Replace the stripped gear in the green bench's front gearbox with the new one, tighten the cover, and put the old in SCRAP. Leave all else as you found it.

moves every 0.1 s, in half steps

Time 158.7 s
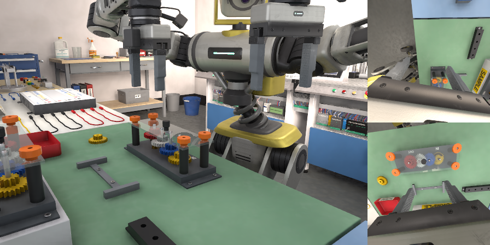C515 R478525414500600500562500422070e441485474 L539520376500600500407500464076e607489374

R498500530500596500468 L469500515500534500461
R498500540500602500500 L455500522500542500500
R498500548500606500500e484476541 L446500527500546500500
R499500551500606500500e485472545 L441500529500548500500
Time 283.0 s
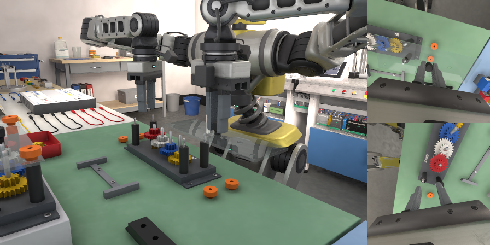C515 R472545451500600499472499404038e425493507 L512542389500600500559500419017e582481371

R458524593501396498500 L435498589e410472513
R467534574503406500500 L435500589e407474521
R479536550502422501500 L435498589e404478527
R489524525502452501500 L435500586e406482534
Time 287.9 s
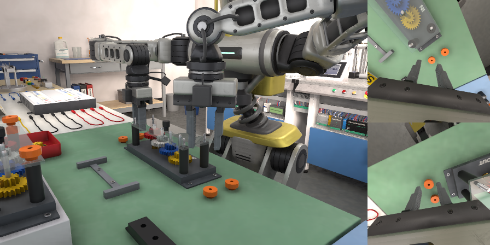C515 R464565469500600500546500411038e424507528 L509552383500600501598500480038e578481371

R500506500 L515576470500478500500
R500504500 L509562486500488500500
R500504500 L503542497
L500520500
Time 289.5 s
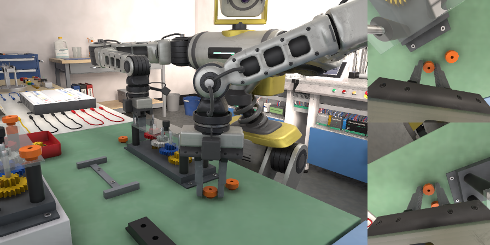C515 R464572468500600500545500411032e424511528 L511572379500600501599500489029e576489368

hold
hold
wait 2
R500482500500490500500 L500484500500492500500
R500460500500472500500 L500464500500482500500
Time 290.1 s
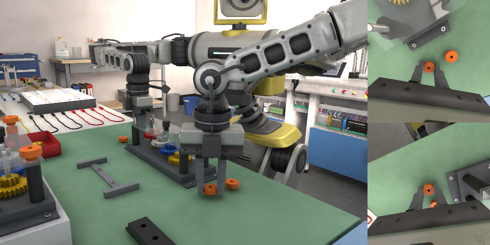C515 R464569468500600500550500413026e424510528 L511570379500600501600500494026e577489368

R501438498500442500500e500464503 L497440503500462500500e507490504
R504420493500416500500 L493424512500442500500e504460514
R516412474500406500500 L480418530500434500500e485442521
R532418456501404498500 L464418548500434500500e467442524
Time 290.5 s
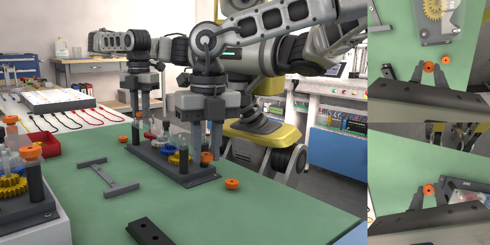C515 R467552465500600500591500458026e424502525 L507553384499600500594501535026e577481371

R544438438501404498500 L455432559501436498500
R551460430500404500500 L454448563501436498500
R541486443500412500500 L463480550500442500500
R527506462500428500500 L476506535500450500500
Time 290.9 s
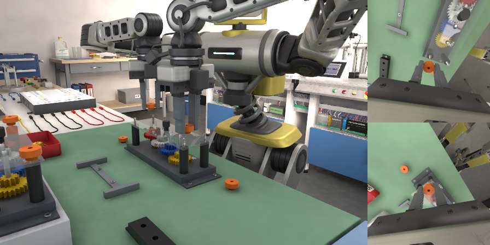C515 R476545452500600501597500524026e425497504 L499545396500600500569500572026e567472376

R513510482498458499500 L489512517502470501500
L496506505
hold
R500500500 L500500500
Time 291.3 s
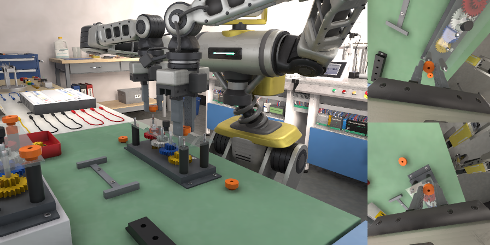C515 R477546451501600500593499536026e425499501 L498546397500600501563500578026e565471377

R500502500500498500500 L500502500500498500500
R500512500500490500500e501502498 L500512500500494500500
R499524502500484500500e500508500 L500524500500490500500
R499524502500488500500e499510502 L500524500500492500500
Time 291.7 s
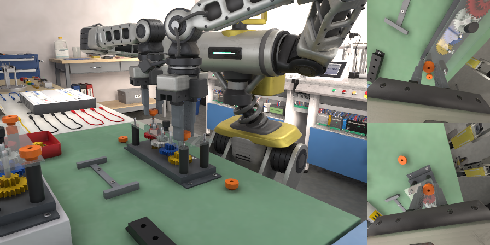C515 R477550451501600500590499543026e425500501 L498550397500600501559500581026e564472376

R500516500 L500516500
L500508500
R500502500
hold
hold
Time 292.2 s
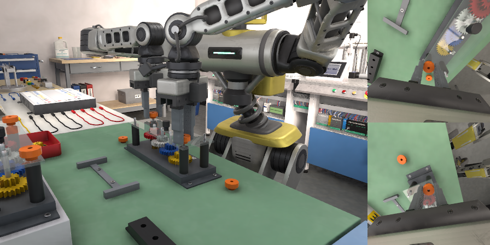C515 R477551451500600500590500544026e425500501 L498551397500600501558500581026e563473376

R500502500500544500500 L500502500500546500500e501504498
R500502500500588500500 L500502500498592499500
R500502500500606500500 L500502500498610499500
R500502500500610500500e502488501 L501502498500612500500
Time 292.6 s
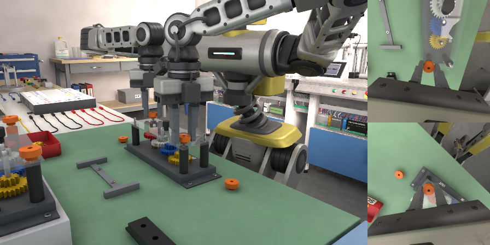C515 R477551451500600500599500484026e425500501 L498551397500600500595500531026e564475375

R500502500500610500500 L500502500500612500500
R500502500500608500500 L498502499500612500500e502518491
R500502500500608500500 L498502499500612500500
R500502500500610500500e503486500 L498502499499610502500
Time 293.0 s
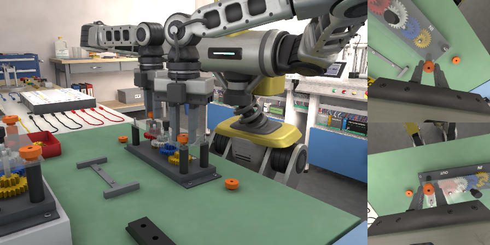C515 R477551451500600500556500417026e425497502 L498551397500600501587500451026e564480373

R500502500500608500500 L498502499499610502500
R500502500500608500500 L498502499499612502500e500516494
R500502500500608500500 L498502499500612500500
R500502500500608500500e503482503 L498502499499612502500
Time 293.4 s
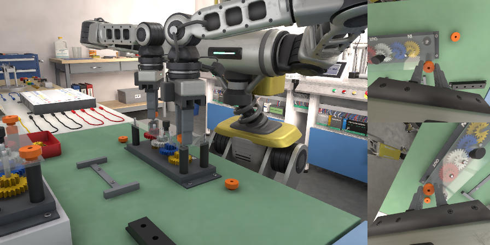C515 R477551451500600500479500402026e426495502 L498551397500600501523501403026e564484371

R500502500500606500500 L498502499499612502500
R500502500500606500500 L497502500500610500500e498512496
R500502500500608500500 L497502500500610500500
R500502500500608500500 L497502500499612502500
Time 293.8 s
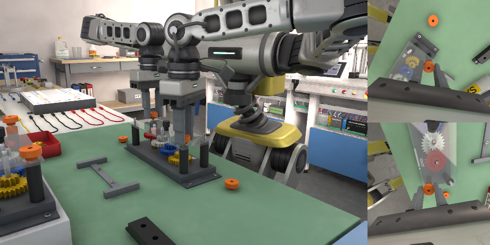C515 R477551451500600500415500447026e426491502 L498551397500600501444501417026e565487370

R500502500500608500500e504486501 L497502500499612502500e498514496
R500502500500608500500 L497502500499612502500
R500502500500608500500 L499502502499612502500e500510497
R500502500500608500500 L499502502499612502500
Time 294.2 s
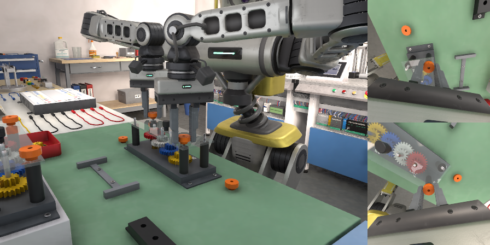C515 R477551451500600500403500525026e427488503 L498551397500600501401500485026e564490369

R500502500500606500500e504484501 L499502502499612502500
R500502500500606500500 L499502502499610502500
R500502500500608500500 L499502502499610502500e501508498
R500502500500608500500 L499502502500612500500
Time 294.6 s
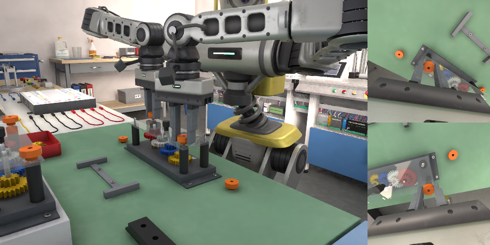C515 R477551451500600500442500581026e428485503 L498551397500600500416500554026e564492369

R500502500500608500500e506480502 L500502500500612500500
R500502500500608500500 L500502500500612500500
R500502500500608500500 L500502500500612500500e498508499
R500502500500600500514 L500502500500604500514
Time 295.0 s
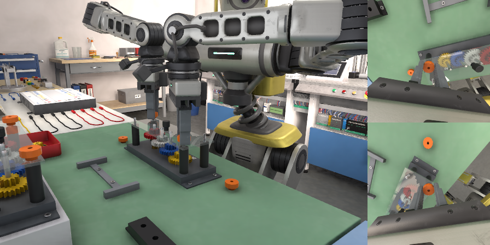C515 R477551451500600500528500596026e429481503 L498551397500600500494500600026e564494368

R500502500500562500509 L500502500500564500509
R500502500500522500500 L500502500500522500500
hold
R500500500500492500500 L500498500500494500500
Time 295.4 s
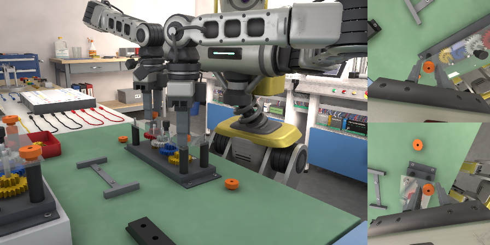C515 R477551451500600500545500589035e430480503 L498551397500600500512500599035e564495368

R500500500500456500500 L500498500500458500500
R498500499500420500500 L500500500500418500500e502490501
R498500499500402500500 L500500500500400500500
R500500500500398500500e496510499 L500500500500398500500
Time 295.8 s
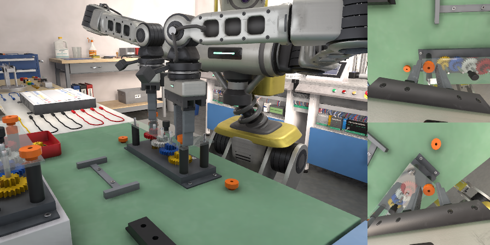C515 R477551451500600500487500599035e429483503 L498551397500600500455500589035e564494368

R500500500500396500500 L500500500500396500500
R500500500500396500500 L500500500500396500500e500488503
R500500500500398500500 L500500500500398500500
R501500498498398499500 L500500500502398501500e503488503
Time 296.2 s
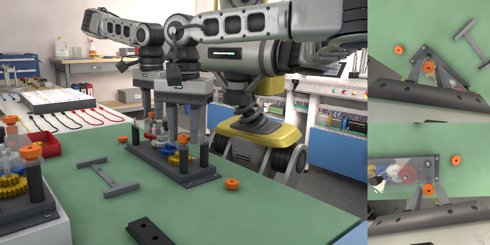C515 R477551451500600500421500562035e428486502 L498551397500600500405500532035e564492369

R500500500500398500500 L500500500502396501500
R500500500500398500500 L500500500500396500500
R500500500500398500500e497510500 L500500500500398500500e497486503
R500500500500398500500 L500500500500398500500
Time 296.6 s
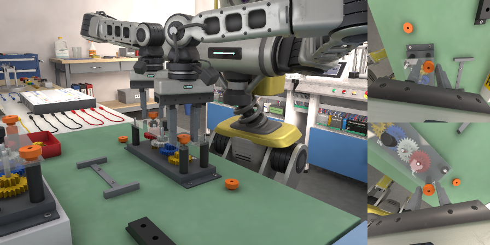C515 R477551450500600500400500490035e427489502 L498551397500600500410500457035e565490369

R500500500500398500500 L500500500500398500500
R500500500500396500500 L500502500501398498500e499486504
R500500500500396500500 L500500500503396500500
R502500501500398500500e498508499 L500498500500396500500
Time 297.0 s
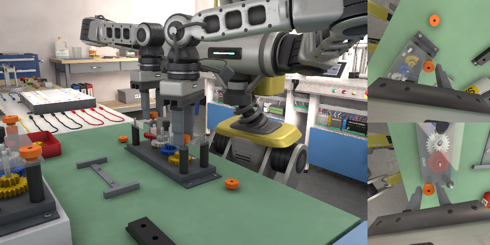C515 R477551451500600500436500423035e426492502 L498551397500600501465501406035e564487370

R500500500500398500500 L500500500500398500500
R500502500500398500500 L500500500500398500500e500484506
R500502500500398500500 L500502500500396500500
R500500500500398500500 L500500500500396500500
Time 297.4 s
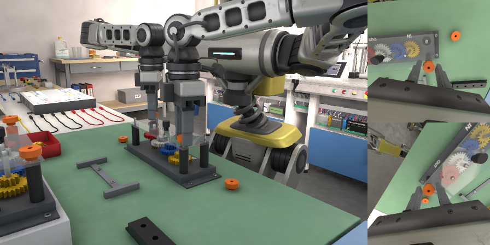C515 R477551451500600500507500400035e426495502 L498551397500600500541500409035e564484371

R500500500500398500500e498506499 L500500500502398501500e500484506
R500500500500396500500 L500500500502398501500
R500500500500396500500 L500500500500398500500
R500500500500398500500 L500500500501398498500e498482509
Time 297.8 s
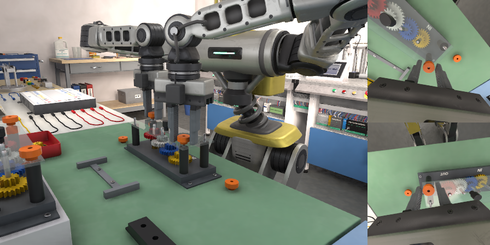C515 R477551451500600500568500426035e425497502 L498551397500600500589500453035e564481372

R498500499500398500500 L500500500500396500500
R500500500502398501500e498504499 L500500500500396500500
R500500500502398501500 L500500500500398500500
R500500500500404500500 L500500500500404500500e498478509
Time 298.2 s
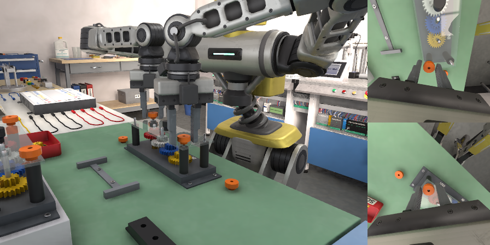C515 R477551451500600500600500494035e425499501 L498551397500600500596500529035e564477374

R500500500500440500500 L500500500500440500500
R500500500500478500500 L500500500
L500500500500498500500
R500500500500500500465 L500498500500500500465
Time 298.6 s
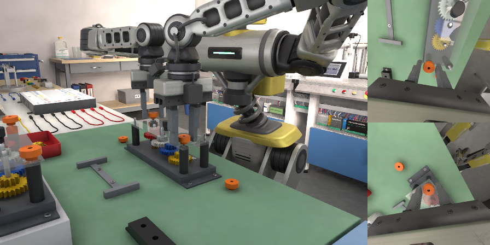C515 R477551451500600500598500521032e425500501 L498551397500600500585500553035e563475375

hold
hold
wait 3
R500500500500544500500 L500500500500542500500
R500500500500586500500 L500500500500586500500
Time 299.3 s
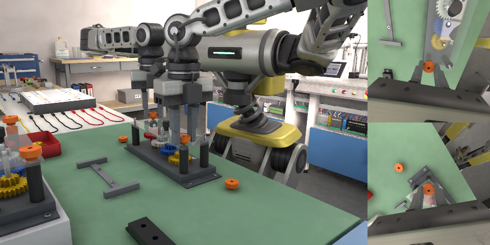C515 R477551451500600500600500509026e425500501 L498551397500600500591500542026e563476375

R500500500500602500500 L500500500500602500500e505518491
R502500501500602500500 L500500500500604500500
R502500501500602500500e503486500 L500500500500604500500
R502500501500602500500 L500500500500604500500
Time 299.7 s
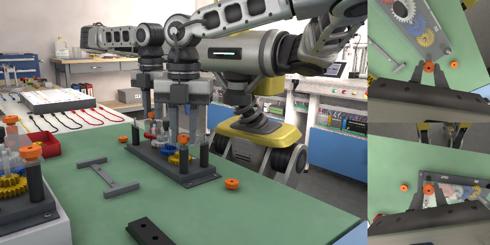C515 R477551451500600500578500437026e425498501 L498551397500600500594500467026e564480373

R502500501500604500500 L500500500500604500500e502514494
R502500501500604500500 L500500500500602500500
R502500501500602500500e504482501 L500500500500602500500
R503500500500602500500 L500500500500604500500
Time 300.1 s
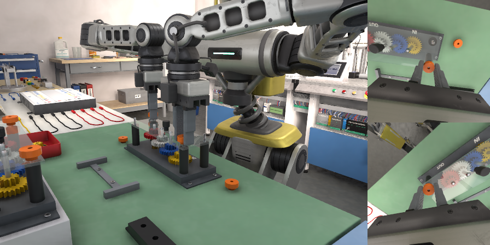C515 R477551451500600500512500401026e426495502 L498551397500600500545500411026e564484371

R503500500500602500500 L500500500500604500500e501510496
R503500500500602500500 L500500500500604500500
R501500498500604500500 L500500500499604502500
R501500498501604498500 L500500500500602500500e501512496
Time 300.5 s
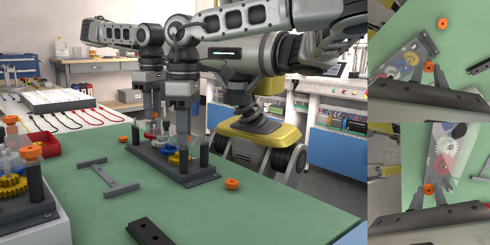C515 R477551451500600500448500415026e426493502 L498551397500600500479500402026e565487370

R501500498500602500500 L499500502500602500500
R501500498500602500500e506480500 L499500502500604500500
R501500498500604500500 L500500500500604500500
R501500498500604500500 L500500500499604502500e498508499
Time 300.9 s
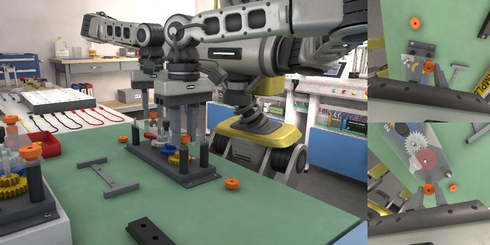C515 R477551451500600500403500475026e427489502 L498551397500600501417500445026e564490369

R501500498500602500500 L500500500499604502500
R501500498500602500500 L499500502500604500500
R501500498500604500500 L499500502500604500500e498508499
R500500497500604500500 L500500500499604502500
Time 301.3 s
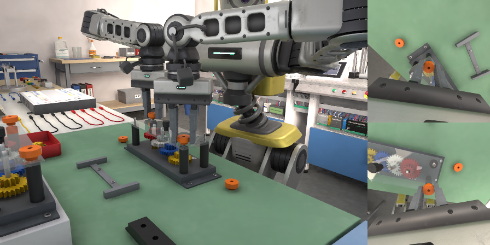C515 R477551451500600500418500558026e428487502 L498551397500600501404500528026e564492369

R500500497500602500500e504482501 L500500500499604502500
R498500499500602500500 L500500500500602500500
R498500499500604500500 L500500500500602500500
R498500499500604500500 L500500500500604500500e501506498
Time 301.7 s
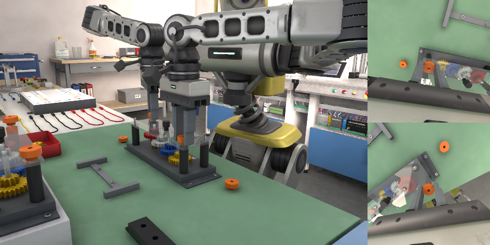C515 R477551451500600500482500598026e429484503 L498551397500600500451500587026e564494368

R500500500500602500500 L500500500500604500500
R500500500500596500514e507482501 L500500500500596500515
R500500500500560500509 L500500500500560500509
R500500500500522500500 L500500500500522500500
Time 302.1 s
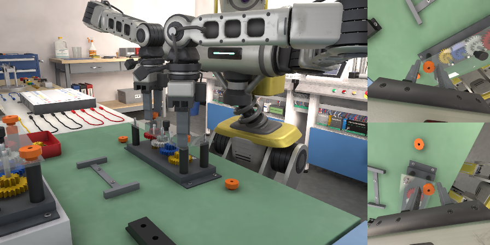C515 R477551451500600500544500590035e430480503 L498551397500600500513500599039e564496368

hold
R500500500500492500500 L500500500500492500500
R500500500500454500500 L500500500500454500500
R500500500500412500500 L500500500500414500500e502490501
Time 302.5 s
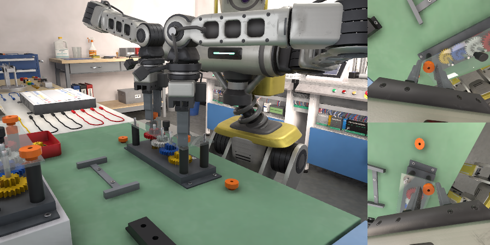C515 R477551451500600500533499595035e430481503 L498551397500600500501500600035e564496368

R498500499500394500500 L500500500500394500500
R500500500500390500500e494514500 L500500500500390500500e502486501
R500500500500390500500 L500500500502390501500
R499500502500390500500 L500500500502390501500
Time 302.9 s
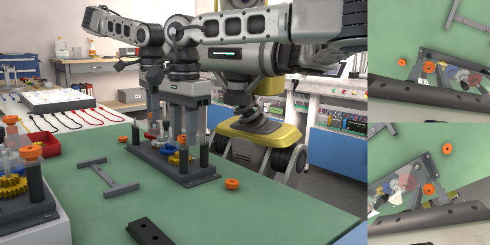C515 R477551451500600501454500589035e428485502 L498551397500600500428500570035e564493368

R500500500498390499500 L500500500500390500500e500488503
R500500500500390500500 L500500500500390500500
R500500500500390500500e497510497 L500500500500390500500e499486504
R500500500500390500500 L500500500501390498500
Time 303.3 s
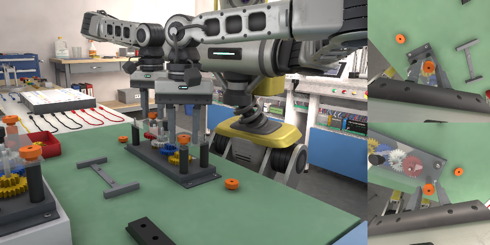C515 R477551451500600500404500527035e427488502 L498552397500600500400500495035e565491369

R500500500500390500500 L499500502501390498500
R500500500500390500500 L500500500500392500500e503486503
R500500500500390500500 L501500498500392500500
R500500500500390500500e497510500 L500500500500390500500e502484504
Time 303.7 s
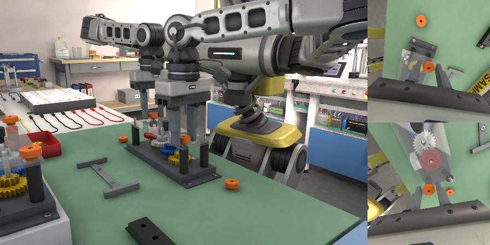C515 R477551451500600500415500447035e426492502 L498551397500600500435500424035e564488370

R500502500500390500500 L500500500500390500500
R500500500500390500500 L500500500500390500500e502484504
R500500500501390498500 L500500500502390501500
R500500500500390500500 L500500500502390501500
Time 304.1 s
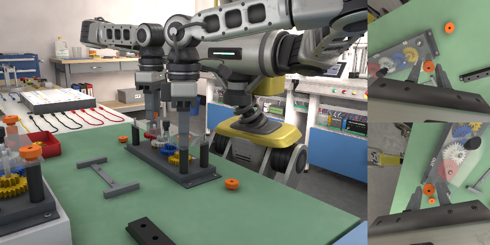C515 R477551451500600500481500402035e426495502 L498552397500600500512500401035e564485371

R500500500500392500500e498508499 L500500500500390500500e500482506
R500500500500390500500 L500500500500390500500
R500500500500390500500 L500500500500390500500e499480507
R500500500500390500500 L500500500502392501500
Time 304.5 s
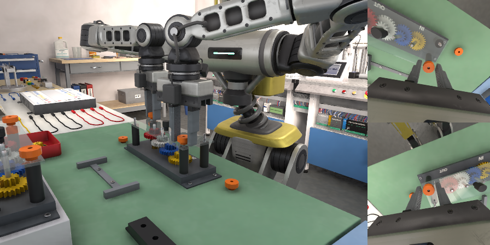C515 R477551451500600500559500419035e425497501 L498552397500600500581500441035e564481372

R500500500500390500500 L500498500502392501500
R500500500500390500500e500508497 L500500500501390498500e498480509
R500500500500390500500 L500500500501390498500
R500500500500398500500 L500500500500398500500
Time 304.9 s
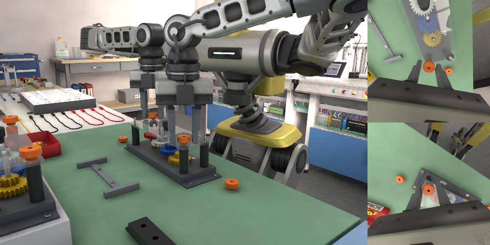C515 R477551451500600500599500488035e425500501 L498551397500600501598500519035e564478374

R500500500500436500500 L500500500500436500500
L500500500500476500500
R500500500500496500500 Le499492504
R500500500500500500465 L502500501500500500465
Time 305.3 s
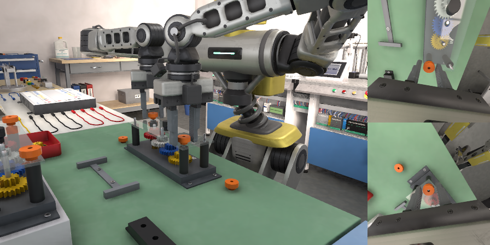C515 R477551451500600500599500517035e425501501 L498551397500600500588500547035e564476374

hold
hold
hold
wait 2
R501500498500546500500e503492497 L500500500500546500500
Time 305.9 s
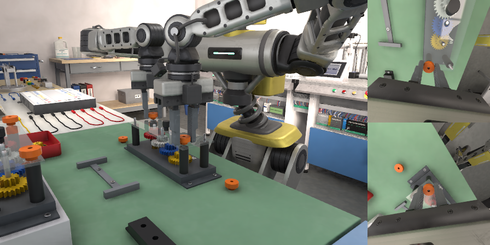C515 R477551451500600500599500517026e425501501 L498551397500600500589500547026e564476375

R501500498500592500500 L500500500500592500500
R501500498500608500500e502484501 L500500500500610500500
R500500500500610500500 L500500500500610500500
R500500500500610500500 L500500500500610500500e501516493
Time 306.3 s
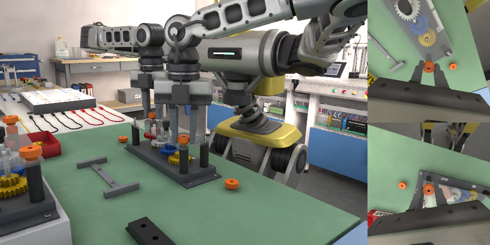C515 R477551451500600500589500455026e425498501 L498552397500600501599500484026e564480372

R501500498500610500500 L500500500500610500500
R501500498500610500500 L500500500499610502500
R501500498500610500500e502486501 L500500500499610502500e501514496
R500500500500610500500 L500500500500610500500
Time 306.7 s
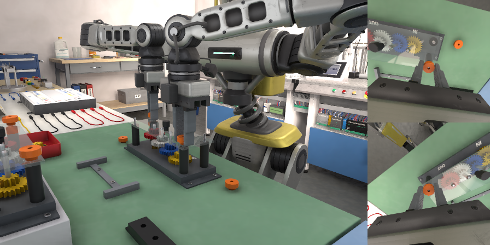C515 R477551451500600500528500404026e426496502 L498552397500600500556500417026e564484371

R500500500500610500500 L500500500500610500500
R500500500500610500500e502486501 L500500500500610500500e501512496
R500500500500610500500 L500500500500610500500
R500500500500610500500 L500500500499610502500
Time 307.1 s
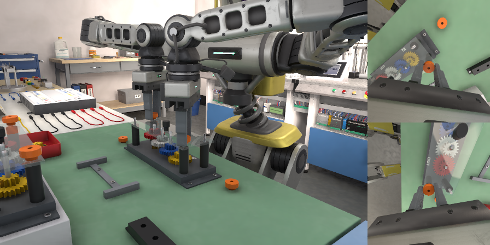C515 R477552451500600500440500420026e426493502 L498552397500600501467501406026e564487370

R500500500500610500500e503484503 L500500500499610502500e500512497
R500500500500610500500 L500500500499610502500
R500500500500610500500 L500500500499610502500
R500500500500610500500 L500500500499610502500e503510497
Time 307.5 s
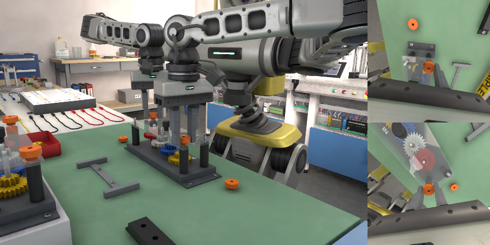C515 R477552451500600500401500490026e427490502 L498552397500600501408501460026e564490369

R500500500500610500500 L500500500499610502500
R500500500500610500500e506478502 L500500500499610502500
R500500500500610500500 L500500500499610502500
R500500500500610500500 L500500500499610502500e501508498
